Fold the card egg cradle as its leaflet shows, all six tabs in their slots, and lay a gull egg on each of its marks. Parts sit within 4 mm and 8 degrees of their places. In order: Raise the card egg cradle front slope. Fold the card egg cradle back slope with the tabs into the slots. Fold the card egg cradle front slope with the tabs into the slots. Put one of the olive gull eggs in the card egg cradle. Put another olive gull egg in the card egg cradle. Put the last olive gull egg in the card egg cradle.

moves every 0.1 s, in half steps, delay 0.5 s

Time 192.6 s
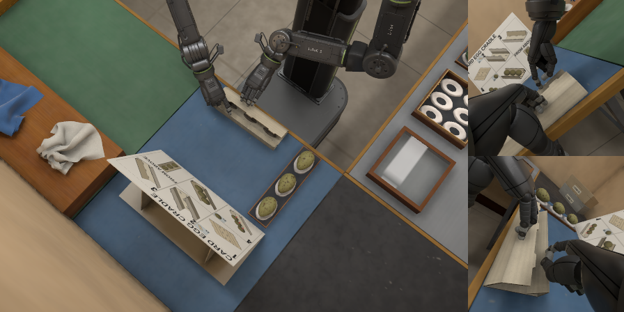C572 R490851410503600496549496413000t527565580i524593602m505534554r492532549l482531546e457760483 L517850419491599489561515578073t513507604i518418606m503426606r489414602l477415587e605791416

Ri499479505 Li500501500m499492499
Rt501500500
Lm500501500
Ri500479505 Lm500504501
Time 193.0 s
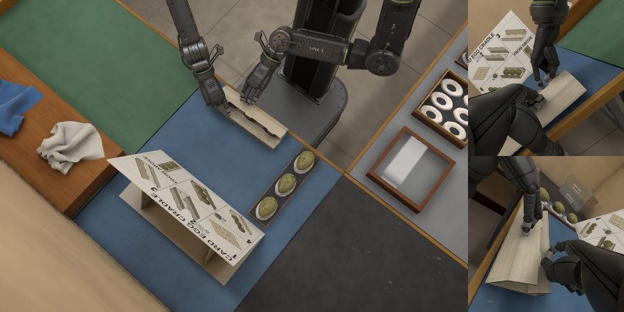C572 R490851409502600496549496413000t527566580i521594601m505534554r492532549l482531546e457761483 L517847418493599492562511578079t513507604i518414605m504417605r489414602l477415587e606791418

Ri500478505
Rt500499500
Ri500478504
hold
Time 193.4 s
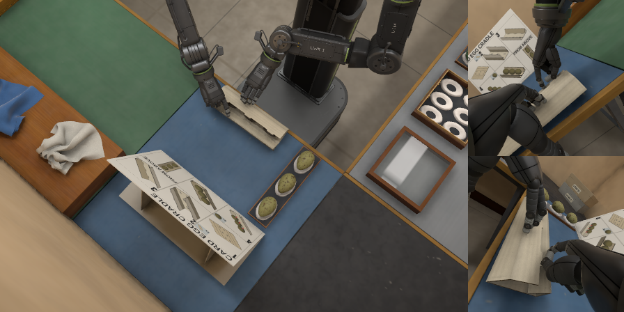C572 R490851409502600497549496413000t527566579i521594601m505534554r492532549l482531546e457761483 L517846418494600493562509578081t513507604i518415605m503410604r489414602l477415587e607792420

Ri501477504 L500500498502500498500t500497500i500503500m501502500r500502500l500501501
L498496496504500496500t500491500i500508500m500507500r500507500l500506503
L496488492508500492500t500487500i500513500m500512500r500512500l500509504e496502504
Ri500477505 L494480490512500491500t500488500i500512500m500512500r500512500l500509503e494504508
